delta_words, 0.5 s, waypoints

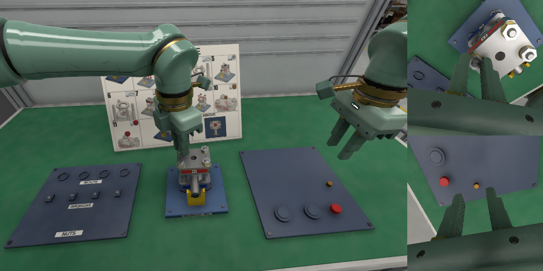R 294 289 285, 0 100 0, -8 0 100, 30. L -53 315 310, 1 100 -1, 61 -1 -79, 16. Base. Camera 431, 0 67 75, 100 0 0

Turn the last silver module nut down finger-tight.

R right 0 ccw 1 L right 0 cw 18 close 6 B500500500
